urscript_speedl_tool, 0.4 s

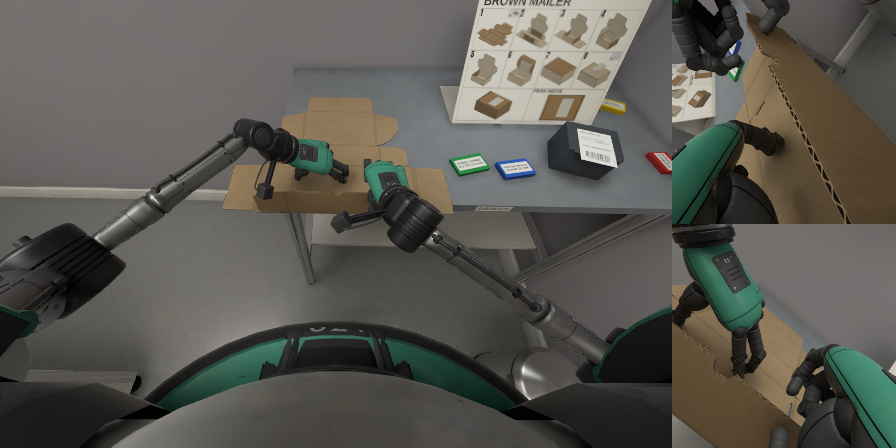R 73 451 344, -6 93 37, -12 -38 92, 19, tips 17 23 105, 17 72 108, 6 43 74, -10 40 67, -21 39 60. L -39 501 428, 4 93 37, -100 3 3, 96, tips 15 12 123, 24 -107 124, 6 -106 125, -10 -40 66, -22 -39 60. Base. Head 0 57. Camera 515, 0 87 50, 100 0 0

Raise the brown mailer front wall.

speedl(in_tool([-0.019, 0.066, 0.066, 0.05, -0.05, 0.15]), a=5) # right
rq_move(209) # right
set_thumb([-0.001, 0.002, 0.003]) # right
set_index([0.000, 0.000, 0.000]) # right
set_middle([0.000, 0.000, 0.000]) # right
set_ring([0.000, 0.000, 0.000]) # right
set_little([0.000, 0.000, 0.000]) # right
speedl(in_tool([0.000, 0.000, 0.002, 0.00, 0.00, 0.00]), a=5) # left
rq_move(22) # left
set_thumb([0.000, 0.000, 0.000]) # left
set_index([0.000, 0.000, 0.000]) # left
set_middle([0.000, 0.000, 0.000]) # left
set_ring([0.000, 0.000, 0.000]) # left
set_little([0.000, 0.000, 0.000]) # left
set_base([0.000, 0.000, 0.000])
set_head([0.00, 0.00])
